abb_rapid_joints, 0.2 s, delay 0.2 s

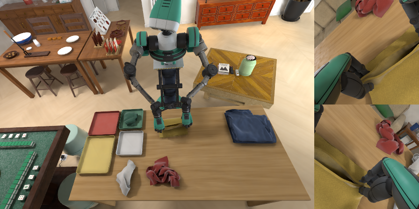R joints 85 20 -107 63 66 -44 48, 632 -79 46, -10 -2 -100, 98 17 -10, 0, tips 17 31 125, 25 45 124, 3 47 126, -13 47 122, -28 49 110. L joints 60 25 -68 75 34 -66 52, 603 96 45, -10 0 -100, -99 -3 10, 2, tips 15 -31 124, 22 -47 124, 3 -48 125, -13 -47 122, -28 -49 109. Torso joints 290. Base. Camera 1206 -13 1108, -61 -8 -79, -1 100 -9
T_ROB_R: MoveAbsJ [84.6,20.4,-106.6,62.8,66.0,-43.7,48.0], vmax, fine, tool0;
T_ROB_R: g_MoveTo 0.0;
T_ROB_R: Set_thumb [16.7,31.4,124.8];
T_ROB_R: Set_index [25.1,45.2,124.0];
T_ROB_R: Set_middle [2.7,47.5,125.7];
T_ROB_R: Set_ring [-12.8,46.8,122.0];
T_ROB_R: Set_little [-27.8,49.2,109.6];
T_ROB_L: MoveAbsJ [59.9,24.9,-68.1,74.7,34.2,-65.9,52.0], vmax, fine, tool0;
T_ROB_L: g_MoveTo 1.8;
T_ROB_L: Set_thumb [14.8,-30.6,124.4];
T_ROB_L: Set_index [21.9,-47.0,124.5];
T_ROB_L: Set_middle [3.2,-47.8,125.3];
T_ROB_L: Set_ring [-12.8,-46.7,121.8];
T_ROB_L: Set_little [-27.6,-48.8,109.5];
Set_torso [289.6];
Set_base [0.0,0.0,0.0];

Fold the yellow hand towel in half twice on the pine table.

T_ROB_R: MoveAbsJ [84.4,19.9,-106.4,61.6,66.8,-43.9,46.9], vmax, fine, tool0;
T_ROB_R: Set_thumb [17.9,56.7,115.6];
T_ROB_R: Set_index [19.9,35.9,119.8];
T_ROB_R: Set_middle [4.3,40.6,122.1];
T_ROB_R: Set_ring [-12.7,47.2,121.9];
T_ROB_R: Set_little [-27.8,49.6,109.6];
T_ROB_L: MoveAbsJ [60.1,24.2,-68.1,73.5,34.4,-66.4,52.0], vmax, fine, tool0;
T_ROB_L: g_MoveTo 0.0;
T_ROB_L: Set_thumb [17.8,-54.7,116.1];
T_ROB_L: Set_index [19.3,-35.1,118.7];
T_ROB_L: Set_middle [4.5,-41.4,121.9];
T_ROB_L: Set_ring [-12.7,-47.4,121.6];
T_ROB_L: Set_little [-27.5,-49.2,109.5];
